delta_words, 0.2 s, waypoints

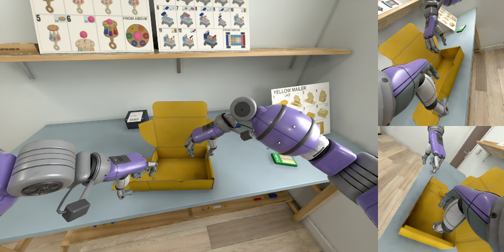R 41 358 320, -6 100 0, -99 -6 9, 44, tips 15 17 124, 22 77 125, 4 77 125, -13 77 121. L -142 360 207, 4 100 5, -65 6 -75, 37, tips 15 -11 113, 15 -83 114, 6 -44 74, -10 -40 66. Base. Head -6 35. Camera 479, 0 58 81, 100 0 0

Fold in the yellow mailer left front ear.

R left 23 down 2 near 1 cw 4 tipright 2 open 6t500496500i499504500m500504500r500504500 L left 19 down 5 near 8 tipnear 1 cw 2 open 3t500504506i500498506m500500500r500500500 B500500500
